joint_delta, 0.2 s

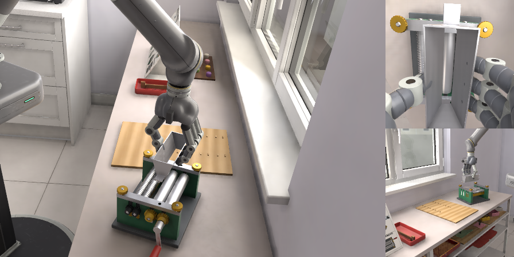R joints -25 32 -7 100 -11 57 -9, 585 186 223, 0 -1 -100, 99 17 0, 43, tips 0 -36 176, 30 30 178, 0 30 178, -30 29 178. Torso joints 780. Base. Camera 961 -597 858, -32 78 -54, 89 44 10

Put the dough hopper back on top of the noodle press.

R516529493488519480478486t500514497i500492498m500493499r500491497
